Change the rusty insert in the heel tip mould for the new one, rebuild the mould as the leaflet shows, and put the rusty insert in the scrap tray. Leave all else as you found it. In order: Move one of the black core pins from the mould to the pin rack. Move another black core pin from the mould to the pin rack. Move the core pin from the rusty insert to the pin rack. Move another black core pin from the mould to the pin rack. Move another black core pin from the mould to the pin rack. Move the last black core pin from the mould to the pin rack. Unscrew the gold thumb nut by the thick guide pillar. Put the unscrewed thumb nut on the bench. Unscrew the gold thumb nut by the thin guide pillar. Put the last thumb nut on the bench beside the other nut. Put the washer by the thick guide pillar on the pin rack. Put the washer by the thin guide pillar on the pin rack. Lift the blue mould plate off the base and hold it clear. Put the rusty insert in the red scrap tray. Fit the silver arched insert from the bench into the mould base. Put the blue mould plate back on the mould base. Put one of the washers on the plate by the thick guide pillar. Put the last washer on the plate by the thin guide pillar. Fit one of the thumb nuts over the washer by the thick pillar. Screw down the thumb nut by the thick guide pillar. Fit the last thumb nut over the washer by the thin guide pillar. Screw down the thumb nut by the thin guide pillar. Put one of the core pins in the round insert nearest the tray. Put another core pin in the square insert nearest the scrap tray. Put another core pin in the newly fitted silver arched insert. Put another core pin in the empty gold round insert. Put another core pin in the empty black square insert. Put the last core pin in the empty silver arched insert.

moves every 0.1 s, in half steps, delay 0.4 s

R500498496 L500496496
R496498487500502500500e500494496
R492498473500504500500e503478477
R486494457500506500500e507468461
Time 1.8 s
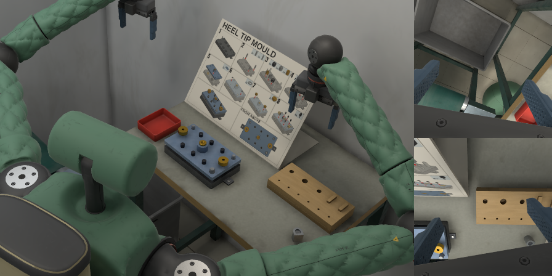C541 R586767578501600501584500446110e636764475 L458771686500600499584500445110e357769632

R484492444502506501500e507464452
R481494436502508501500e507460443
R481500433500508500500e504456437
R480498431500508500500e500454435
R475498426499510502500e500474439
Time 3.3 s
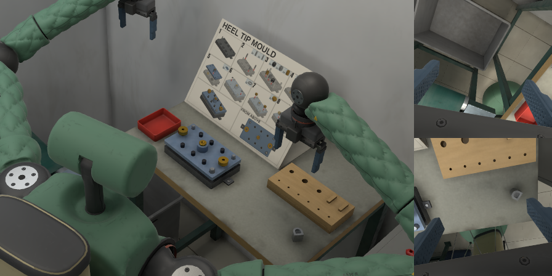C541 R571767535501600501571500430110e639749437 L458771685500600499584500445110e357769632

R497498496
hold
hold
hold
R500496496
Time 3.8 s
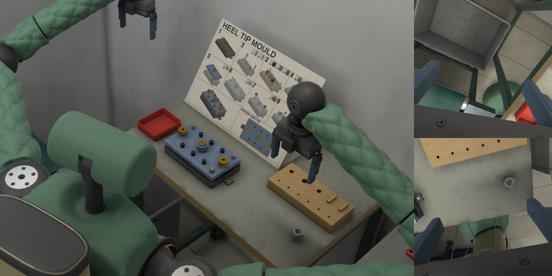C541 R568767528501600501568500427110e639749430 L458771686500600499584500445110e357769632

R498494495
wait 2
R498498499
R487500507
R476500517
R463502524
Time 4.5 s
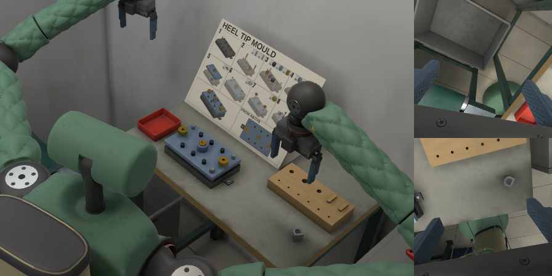C541 R568766528501600501568500427110e639749430 L459771686500600499584500445110e357769632

R456502529e496484559
R450502530
R447502533
R442502533e490480576
R435504534
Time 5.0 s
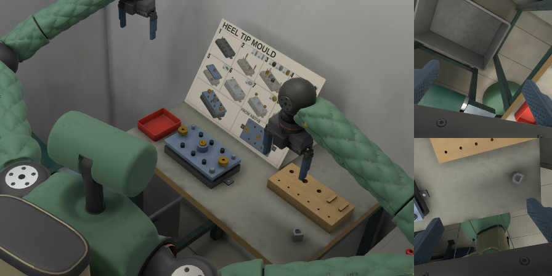C541 R561767533501600501568500427110e638746440 L459771686500600499584500445110e357769632

R433502537
R436504541e480482586
R437502544
R436502541
R438502537e474486581
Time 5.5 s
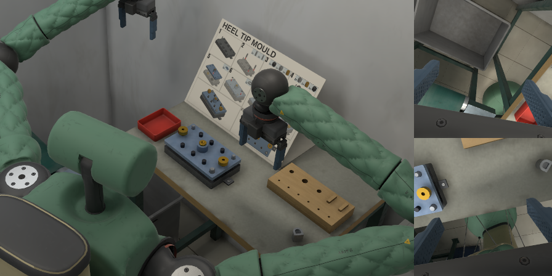C541 R545768543501600501568500427110e635740459 L458771686500600499584500445110e357769632

R441504535
R444504534
R449508532e472494567
R453508530
R458504528
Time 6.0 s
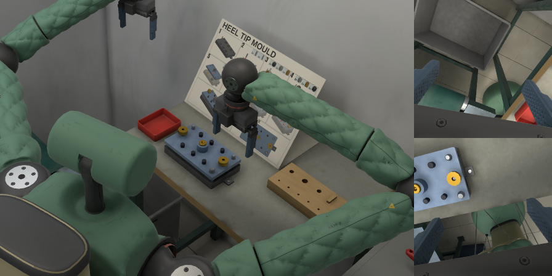C541 R528770554501600501568500427110e628733480 L458771686500600499584500445110e357769632

R463502524
R470500518
R484500510
R495498502
hold
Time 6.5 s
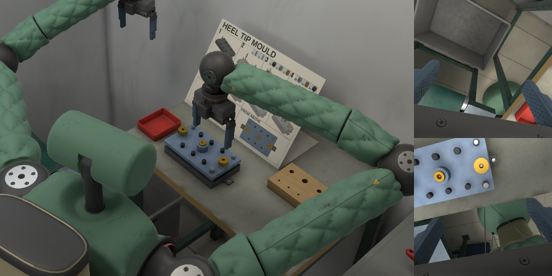C541 R517772562501600501568500427110e622731493 L458771686500600499584500445110e357769632

hold
R501502498500500500460e500504504
R500510500500500500460
R501522503500500500460
R501534507500498500460
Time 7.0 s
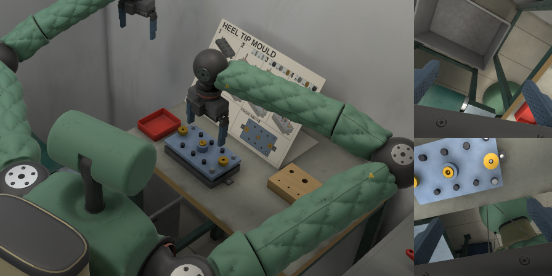C541 R514772565501600501568500427110e620730498 L458771686500600499584500445110e357769632

R503548511500498500460
R502560513500500500475e505538516
R503566511
R502564510
R500558504
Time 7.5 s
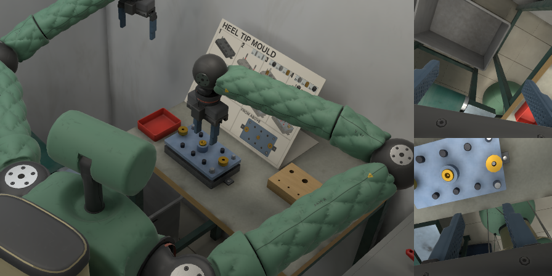C541 R514780567501600501569500428031e620734500 L458771686500600499584500445110e357768632

R498548499
R499532497e503522506
R501516498
R501504498
hold
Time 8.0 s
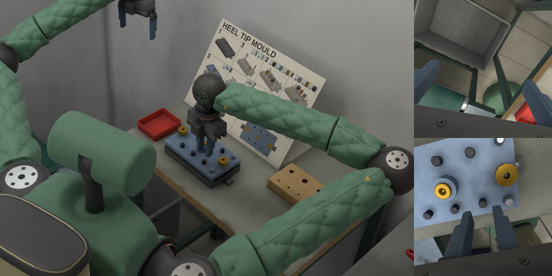C541 R514796569501600500569500427026e621743503 L458771686500600499584500445110e357769632

hold
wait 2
R501498498
R501502498
R502508496
R502512496
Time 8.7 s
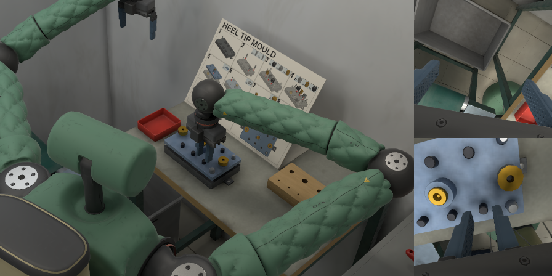C541 R514799569501600501569500427026e621744503 L458771686500600499584500445110e357769632

R501512498501500503500
R501512498
R501510498
R501508498
hold
hold
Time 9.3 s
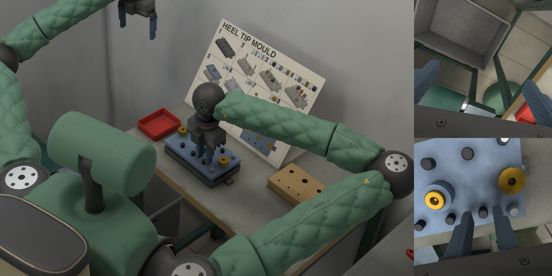C541 R514802569500600501569501427026e622747503 L458771686500600499584500445110e357769632

R500496496500500500474
hold
R501498498
hold
hold
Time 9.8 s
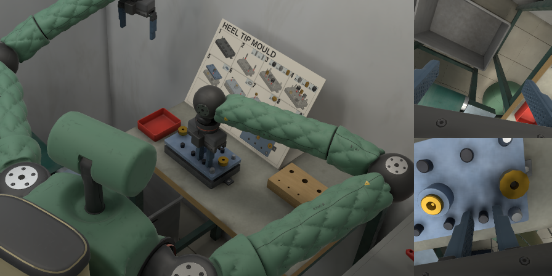C541 R515804570500600501569501427026e622747503 L458771686500600499584500445110e357769632

hold
R499496497
R499494497
R500490496
R500488496
R499486497
R499486497
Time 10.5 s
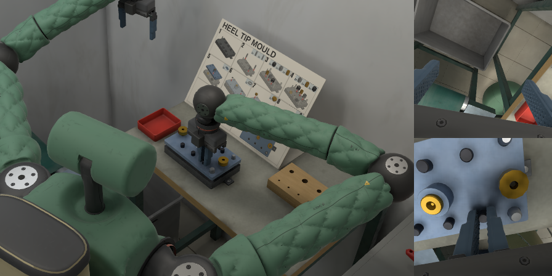C541 R515804569500600501569500427011e622747503 L458771686500600499584500445110e357769632

R499486497
R499484497
R500484496
R500484496e499494502
R501484498
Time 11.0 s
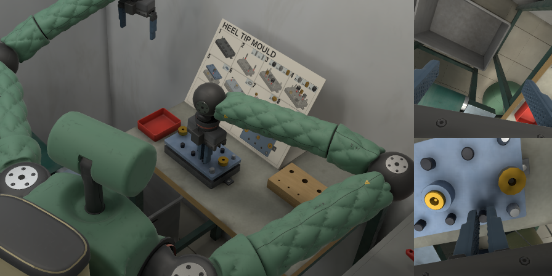C541 R514801569500600501569500427011e622746503 L458771686500600499584500445110e357769632

R501484498
R501484498
R501484498
R501484498
R500486496
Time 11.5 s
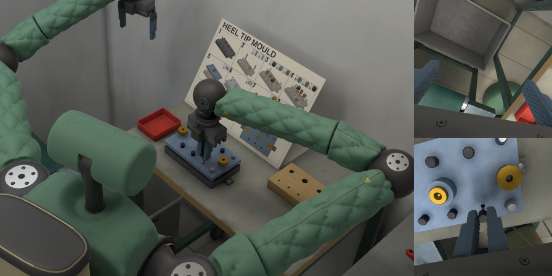C541 R514798569500600501569500427011e622743503 L458771686500600499584500445110e357768632

R500486496
R501486498
R501486498
R502490496
R502494496
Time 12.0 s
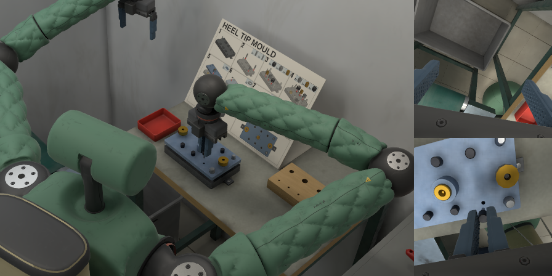C541 R514794569500600501569500427011e621742502 L458771686500600499584500445110e357768632

hold
hold
R506498497
R516500495
R531500492
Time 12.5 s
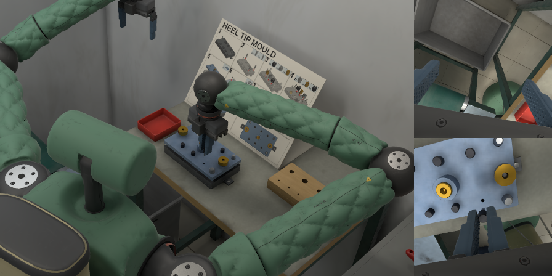C541 R515792569500600501569500427011e621741502 L458771686500600499584500445110e357769632

R546500490
R564498486e530516448
R575498481501500498500
R587500480
R592502480
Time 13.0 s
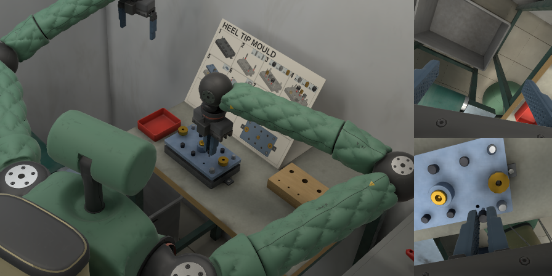C541 R521793568500600501569501427011e625743496 L458771686500600499584500445110e357768632

R593500481e530526425
R591498482
R591496482
R590500479e521524430
R584508478
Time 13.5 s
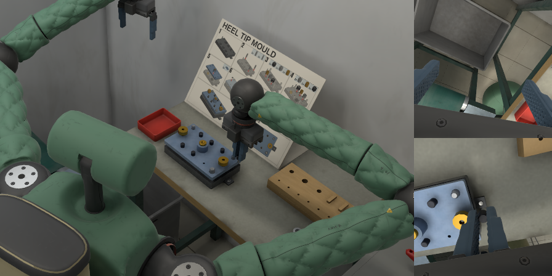C541 R543793564500600501569501427011e634748476 L458771686500600499584500445110e357769632

R570518482
R544530489
R519538494
R504532497
R500520500
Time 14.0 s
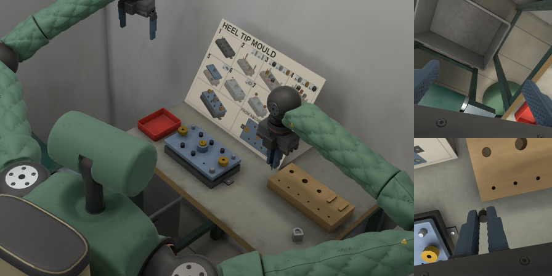C541 R564795559500600501569501427011e638753460 L458771686500600499584500445110e357769632

R499508497
Re499498506
hold
hold
hold
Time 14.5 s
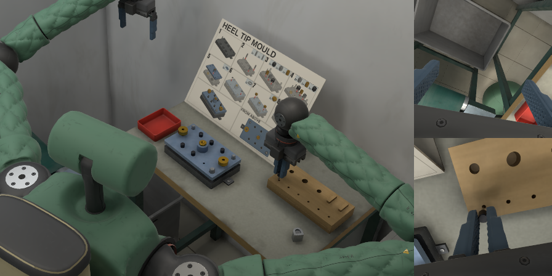C541 R568803559501600501569500427011e640758455 L458771686500600499584500445110e357769632

R503498499
hold
R503498499
R501500498
R501504498
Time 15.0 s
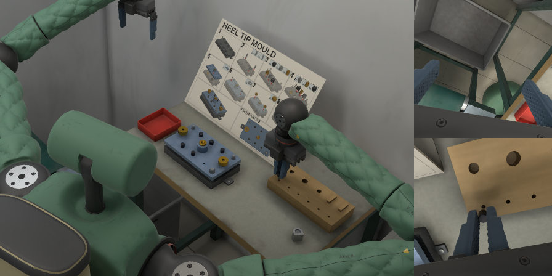C541 R568803559501600501569500427011e640757455 L458771686500600499584500445110e357769632

R499506497
R499506497
R498506499
R501508498
R501508498
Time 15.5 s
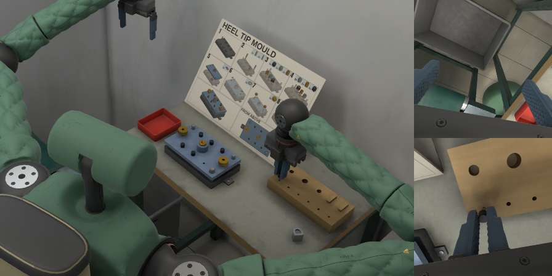C541 R568804559501600501569500427011e640758455 L458771686500600499584500445110e357769632

R501508498
R499506497
hold
hold
hold
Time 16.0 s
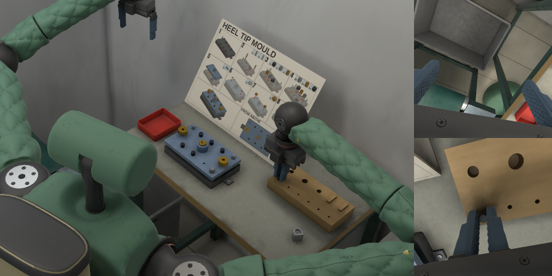C541 R568806559501600501569500427011e640759455 L458771686500600499584500445110e357769632

R501498498500500500515
hold
hold
hold
hold
hold
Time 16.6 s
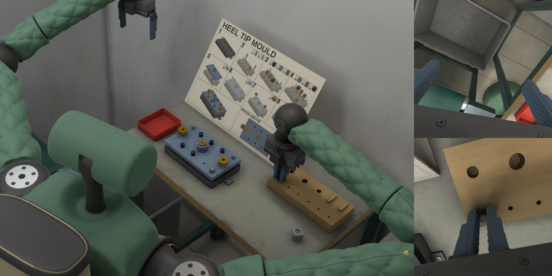C541 R568807559501600501569500427015e640759455 L458771686500600499584500445110e357769632

R501492498
R502484496
R499468497
R494456499
R476452512
R453456525e486472561
R433470537
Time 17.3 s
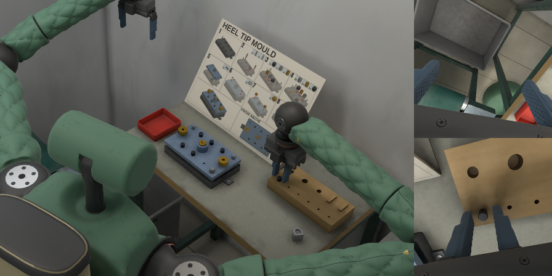C541 R568804559501600501569500427026e640758455 L458771686500600499584500445110e357769632

R420480546
R415492546e471482600
R417496542
R415496541
R417498542
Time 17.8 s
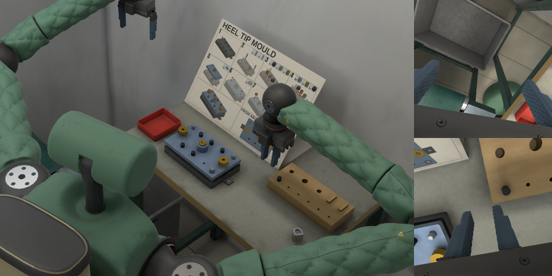C541 R555795567501600501569500427026e636751471 L458771686500600499584500445110e357769632

R424510542502500501500e464496587
R439520536
R462532521
R483540507
R496532498
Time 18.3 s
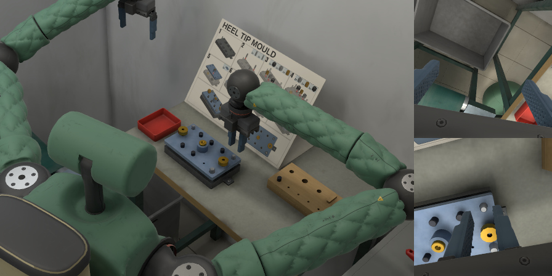C541 R535795578501600501569500427026e628748490 L458771686500600499584500445110e357769632

R502518496
hold
R499500497
hold
hold
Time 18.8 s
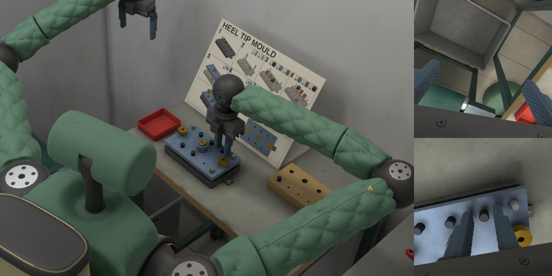C541 R528804582501600501569500427026e624751501 L459771686500600499584500445110e357769632

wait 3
R502498496
hold
hold
R501496498
hold
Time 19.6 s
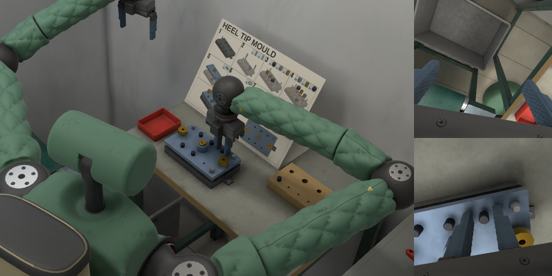C541 R528804582501600501569500427026e625751501 L458771686500600499584500445110e357769632

R501498498500500500473
hold
hold
hold
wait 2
R501490498
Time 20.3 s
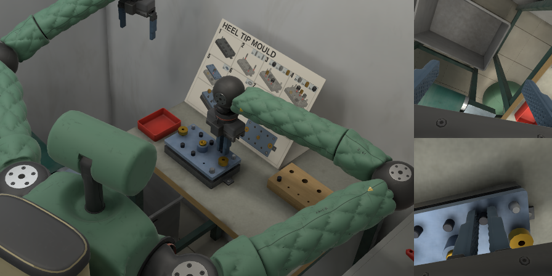C541 R528805582501600501569500427012e625751501 L458771686500600499584500445110e357769632

R501482498
R502472496
R505462496e496484498
R512452490
R524448481
R544460467
R567474454
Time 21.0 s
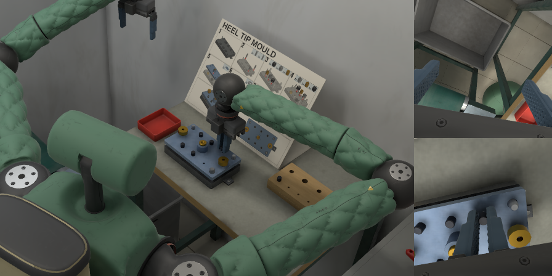C541 R528801582501600501569500427011e624748500 L458771686500600499584500445110e357769632

R580490447e538514418
R584496447500502500500
R579498449
R574498449
R572496449e522520419
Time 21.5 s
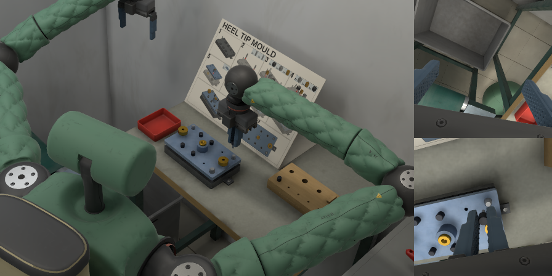C541 R540791575501600501569501427011e631747484 L458771686500600499584500445110e357769632

R574498449
R576502449
R573506455e515522424
R560522463
R539534473
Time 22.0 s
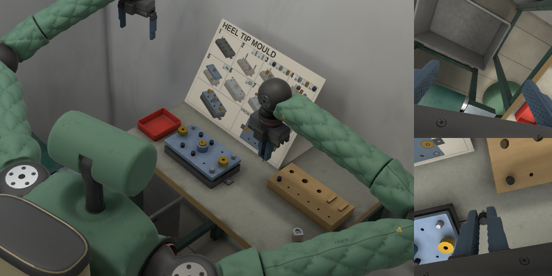C541 R560792562501600501568501427011e638752460 L458771686500600499584500445110e357769632

R519540485
R505536494
R500526500
R500516500
hold
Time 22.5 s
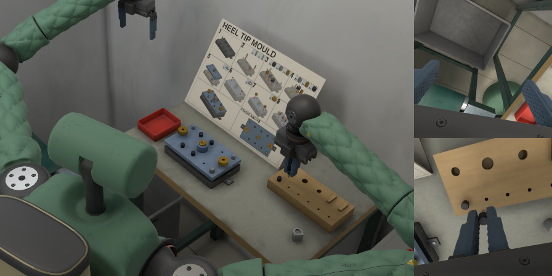C541 R575797552501600501568501427011e640758445 L458771686500600499584500445110e357769632

R499500497
hold
hold
hold
R499498497
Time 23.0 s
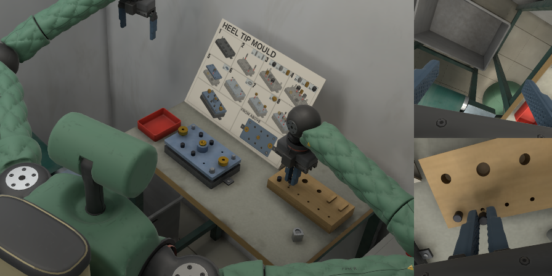C541 R575803552501600501568500427011e641760444 L459771686500600499584500445110e357769632

hold
R498498499
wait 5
R499498497
R500500496
R500502496
R500506496
R499508497
R501508498
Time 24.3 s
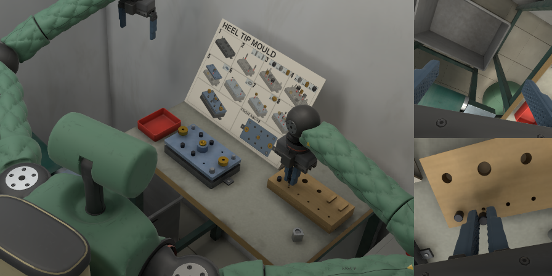C541 R575803553501600501568500427011e641760445 L458771686500600499584500445110e357769632

R501506498
R499506497
R500506496
R500506496
R500506496e500500504
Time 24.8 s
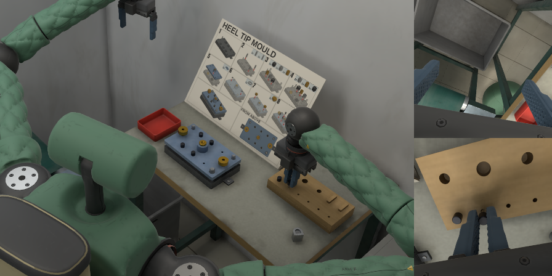C541 R575805552501600501568500427011e641761445 L458771686500600499584500445110e357769632

R497508496
R497506496
hold
R500496496
hold
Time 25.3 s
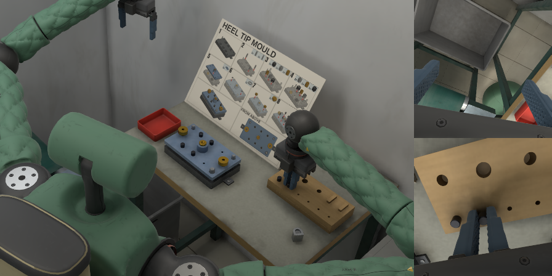C541 R575807552501600502568501427011e641762444 L458771686500600499584500445110e357769632

hold
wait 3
R500496496500500500515
hold
hold
R499496497
